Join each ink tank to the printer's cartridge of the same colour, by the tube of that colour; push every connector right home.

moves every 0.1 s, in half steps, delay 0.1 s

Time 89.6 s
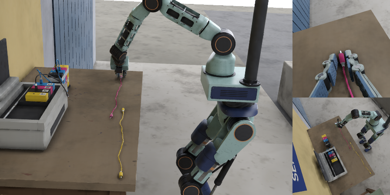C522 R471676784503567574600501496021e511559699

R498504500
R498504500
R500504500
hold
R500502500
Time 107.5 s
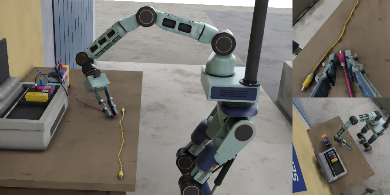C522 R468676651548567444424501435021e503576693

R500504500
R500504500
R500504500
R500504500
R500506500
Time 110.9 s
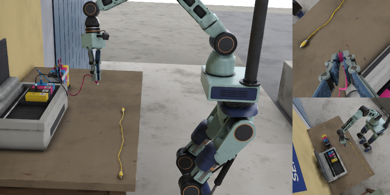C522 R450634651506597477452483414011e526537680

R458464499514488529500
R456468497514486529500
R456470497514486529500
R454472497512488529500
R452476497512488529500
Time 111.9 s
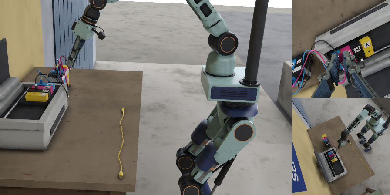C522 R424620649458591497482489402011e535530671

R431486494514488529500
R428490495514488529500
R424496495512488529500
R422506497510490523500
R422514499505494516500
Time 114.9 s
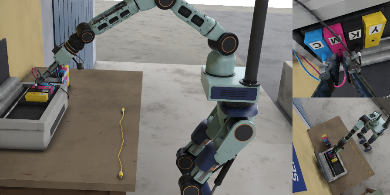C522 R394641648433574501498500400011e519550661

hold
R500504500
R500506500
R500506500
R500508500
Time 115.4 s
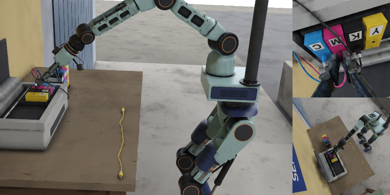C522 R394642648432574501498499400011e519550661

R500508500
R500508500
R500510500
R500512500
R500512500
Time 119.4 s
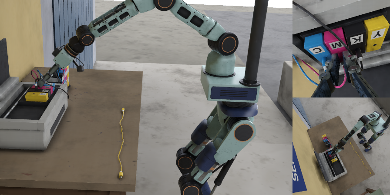C522 R394644648433574501498499400011e518551661

hold
hold
R500500500500500500514
R500500500500500500509
hold
hold
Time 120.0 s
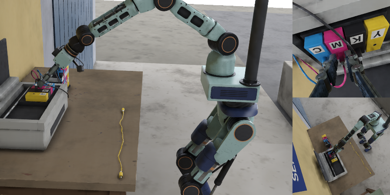C522 R394644648433574501498499400020e518551661

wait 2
R514474503
R530446504
R546426503
R552428501
R554442491496506494500
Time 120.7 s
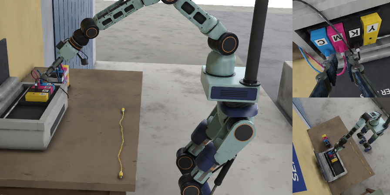C522 R400634648433574501498499400020e524543662

R553460483489512487500
R552472475483516481500
R550476471481518479500
R550478467481520479500
R548482463481520479500
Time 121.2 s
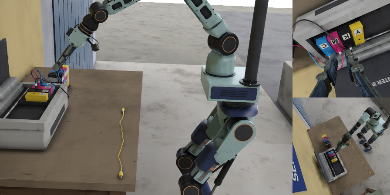C522 R414622644441581499486489402020e534532663

R548486461481520479500
R548488461480520477505
R548492461478520477500
R549496459479518479500
R549500457481518479500
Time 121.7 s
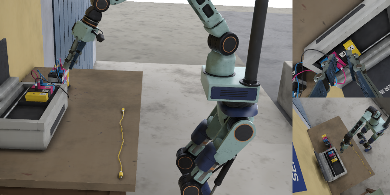C522 R428618633457590493465476409025e538530663

R549502451481520479500
R547506447481520479500
R548508443481518479500
R546512441481518479500
R546514439478520477500
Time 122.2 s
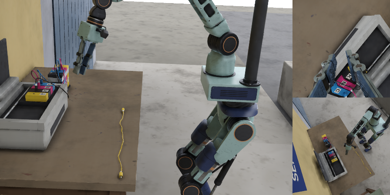C522 R441619619472594482445469423025e539529662

R544516433479520479500
R544518429481518479500
R541520427481518479500
R539522427479520479500
R541526425479520479500
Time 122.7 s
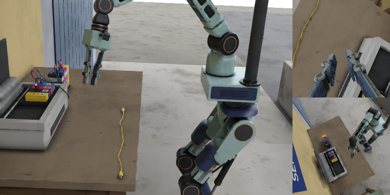C522 R452623601486594468426469441025e538531659

R541530421479518479500
R541530421481518479500
R541530423481520479500
R539528425479520481500
R537528427479518481500
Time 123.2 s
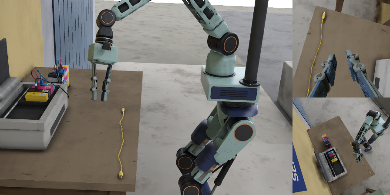C522 R463631580496588453411476461025e535535655

R539532427481518481500
R541536427483516483500
R547542425483516485500
R547548425485514485500
R545554425485514485500
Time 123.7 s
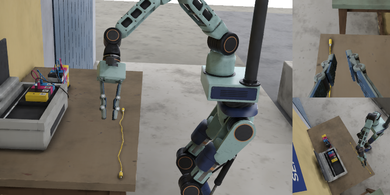C522 R474640560501579439403486480025e532540652

R541556427483516485500
R534562436483516485500
R522566444485514487500
R513574455489510491500
R510578465494506494500
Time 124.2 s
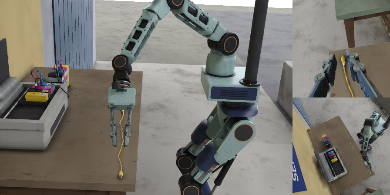C522 R484656541503569428400498495025e523552647

R503568478
R497550488
R496526496
hold
R500500500
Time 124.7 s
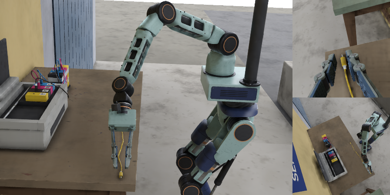C522 R485671535503567426400501497025e517566644

hold
R500502500500500500496
R500506500
R500510502
R500516502
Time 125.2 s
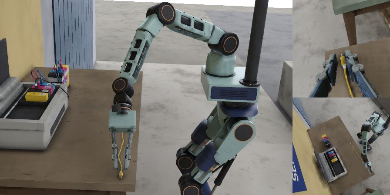C522 R485672535503567426400501497021e517566645

R500520502
R500516500
R500510500
R500504500
hold
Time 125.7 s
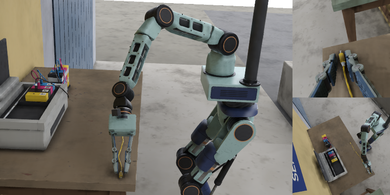C522 R485676536503567426400501497021e515569645

hold
R500502498
R500504498
R500504500
R500504500
R500504500
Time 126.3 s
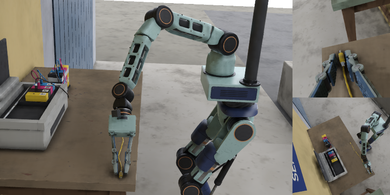C522 R485676536502567426400501497021e515570645

R500504500
R500504500
R500506500
R500500500
hold
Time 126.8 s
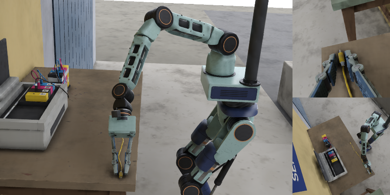C522 R485677536502567426400501497021e515571645

hold
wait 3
R500500500500500500479
hold
hold
hold
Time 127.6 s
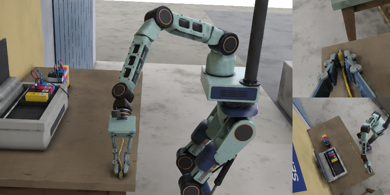C522 R485677536502567426400501497012e515571645

hold
hold
hold
hold
R494478504502498504500
R487452509507494508500
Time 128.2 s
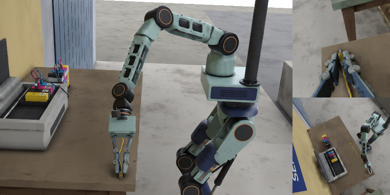C522 R485677536502567426400500497011e515571645

R479428513511490509500
R473418516513488511500
R467428522517486515500
R464444526519482519500
R462458531519482519500
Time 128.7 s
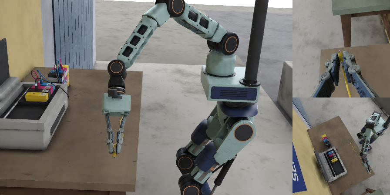C522 R478658540502575434402490486011e525556640

R458462539519482519500
R461464543519480521500
R463466544519480521500
R461468549519482521500
R457468551521482521500
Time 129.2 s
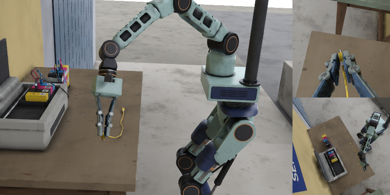C522 R468648551497586449409476466011e531551638

R459472553521480519500
R457474553519480519500
R456476557519482519500
R458480559519482519500
R458482559519480521500
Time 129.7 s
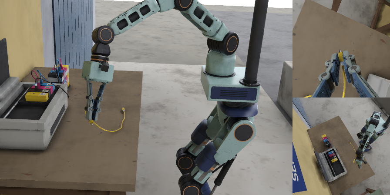C522 R456641566489593464422469445011e532548639

R456484559521482521500
R456484557521482521500
R455486555519480521500
R455490555519480521500
R454490557519482521500
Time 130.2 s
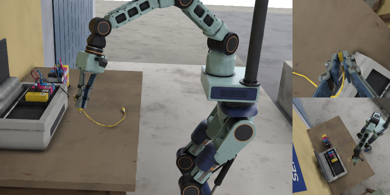C522 R445637582476595478440468427011e533545641

R452488557519482521500
R452488559521482521500
R452490561521482519500
R456492561519482519500
R454490565519482521500
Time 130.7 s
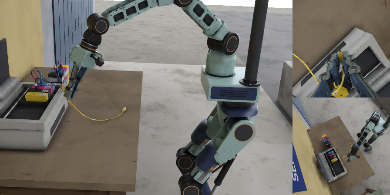C522 R432635598462592490460474412011e533544643

R452488565519480521500
R450490563519480521500
R448494561519482521500
R445494556519482521500
R443496552519482521500
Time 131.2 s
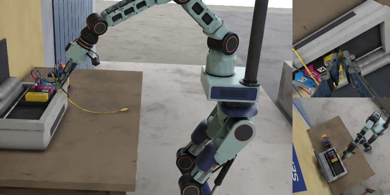C522 R419633616446584498481485403011e533542646

R439498546519482521500
R436502538519482519500
R430512529513486515500
R429524523507492510500
R441530514
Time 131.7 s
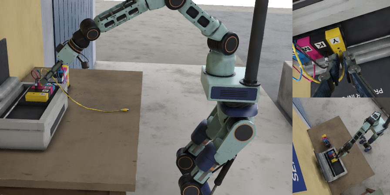C522 R401634626434575501497498400011e527547648

R458528509
R480516503500500502500
R494506500
hold
hold
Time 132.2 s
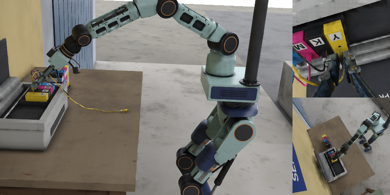C522 R394639628433574501498499400011e520556649

hold
hold
hold
R500504498
R502508498
hold
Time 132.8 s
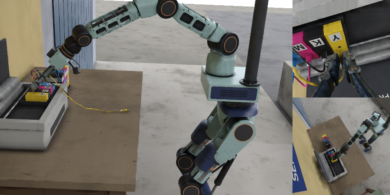C522 R394640628433574501498499400011e520556649

R502504500
R502504500
R500506500
R500504500
R500502500
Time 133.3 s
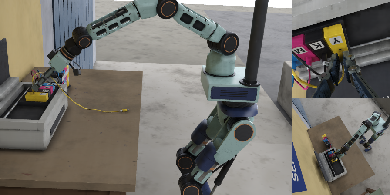C522 R394641628433574501498499400011e520557648

R500502500
R500504500
R500504500
R500506500
R500506500
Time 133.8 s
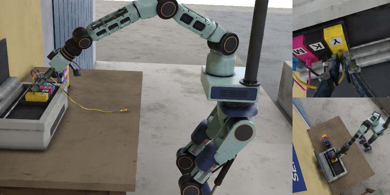C522 R394641628433574501498499400011e520557648

R500508500
R500510500
R500510500
R500512500
R500512500
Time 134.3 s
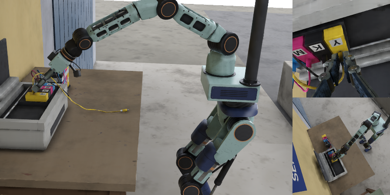C522 R394642628432574501498499400011e520557648

R500512500
R500514500
R498516500
hold
R500516500
R500518500
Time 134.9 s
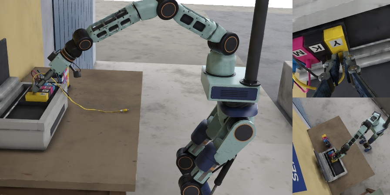C522 R394642628432573501498499400011e520558648

R500520500
R500520500
hold
hold
hold
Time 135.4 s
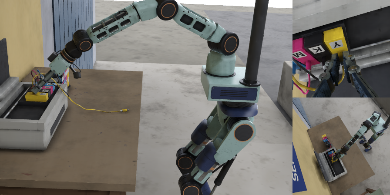C522 R394643628432573501498499400011e519558648

hold
R500512500
R500508500
R500506500
R500504500
hold
R500502500
R500500500
R500498500
R502496500
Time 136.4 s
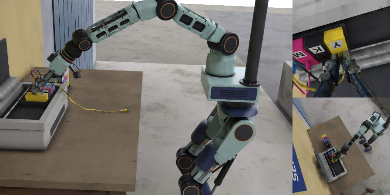C522 R394643628433574501498499400011e519558648

hold
R502494500
R502492500
hold
hold
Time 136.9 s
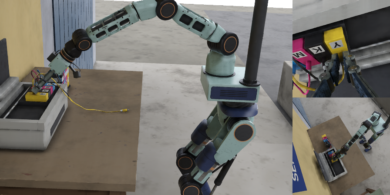C522 R394643628433574501498499400011e519558648

hold
hold
hold
R502498500500500500500
hold
hold
hold
R500500500
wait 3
R500500500500500500514
R500500500500500500513
hold
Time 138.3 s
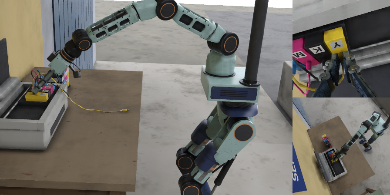C522 R394643628433574501498499400013e519558648

hold
hold
hold
R512474499
R526446500
R542426499
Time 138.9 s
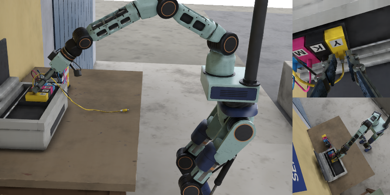C522 R395640628433574501498499400024e520556648

R552430501
R556450502501498492500
R560474504503498482500
R563492510504496472500
R565498510506496468500
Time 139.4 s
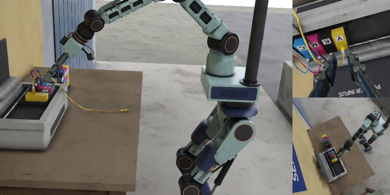C522 R410627628439579501499500400024e531541651

R567498514506496466500
R571498517506494464500
R570498524504494464500
R570502526504494466500
R566504528506496466500
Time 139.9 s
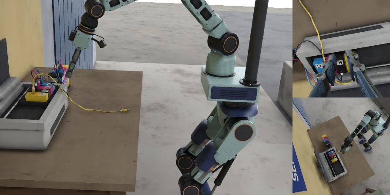C522 R429626633466594502505504400024e532536658

R564502528506496464500
R560502528506494464500
R556502528506494466500
R556504530506496466500
R556508532506496464500
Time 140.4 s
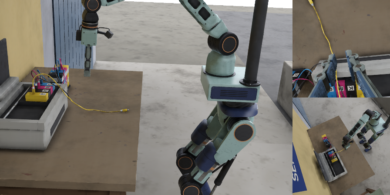C522 R446626640495600506512507401024e530537662

R557516538504494464500
R557524542504494464500
R559532548506496466500
R559538548506496466500
R557542546506494466500
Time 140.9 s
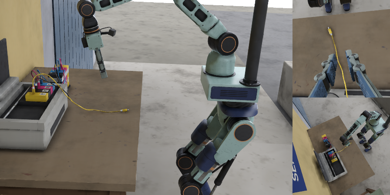C522 R461631651526596511518506402024e525541665

R553544545506494466500
R549550543506496466500
R543556541506496466500
R536560534506494468500
R530562528504494468500
